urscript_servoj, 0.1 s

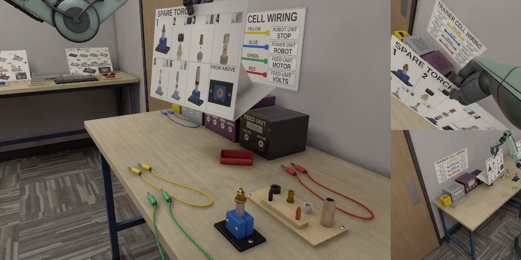R joints 68 48 99 17 -112 -15, 394 -575 489, 0 0 -100, 75 -67 0, 0, tips 20 48 148, 28 64 149, 5 63 149, -16 62 144. Torso joints 831. Base. Camera -546 -637 430, 95 6 -32, 6 -100 -1
servoj([1.1811, 0.8433, 1.7214, 0.2884, -1.9516, -0.2585])
rq_move(255)
set_thumb([0.020, 0.048, 0.148])
set_index([0.028, 0.064, 0.149])
set_middle([0.005, 0.063, 0.149])
set_ring([-0.016, 0.062, 0.144])
set_torso([0.831])
set_base([0.000, 0.000, 0.0000])

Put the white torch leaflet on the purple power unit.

servoj([1.1783, 0.8441, 1.7208, 0.2855, -1.9512, -0.2578])
set_thumb([0.022, 0.074, 0.136])
set_index([0.027, 0.049, 0.142])
set_middle([0.006, 0.056, 0.145])
set_ring([-0.015, 0.060, 0.144])
set_base([0.003, 0.000, -0.0016])
